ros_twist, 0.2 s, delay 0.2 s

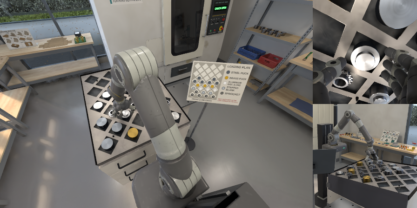R 625 86 80, 20 -3 -98, 35 94 4, 83, tips 0 -54 176, 30 52 178, 0 52 178, -30 52 178. Base. Head -27 48. Camera 9 121 798, 60 -31 -74, -45 -89 0

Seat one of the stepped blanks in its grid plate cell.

twist: {linear: {x: 0.004, y: 0.001, z: -0.018}, angular: {x: 0.00, y: 0.00, z: 0.00}}
gripper: {position: 0.056}
thumb: {thumb_x: 0.000, thumb_y: 0.003, thumb_z: 0.000}
index: {index_x: 0.000, index_y: -0.035, index_z: 0.000}
middle: {middle_x: 0.000, middle_y: 0.002, middle_z: 0.000}
ring: {ring_x: 0.000, ring_y: -0.035, ring_z: 0.000}
cmd_vel: {linear: {x: 0.000, y: 0.000}, angular: {z: 0.00}}
head: {pan: 0.00, tilt: 0.00}
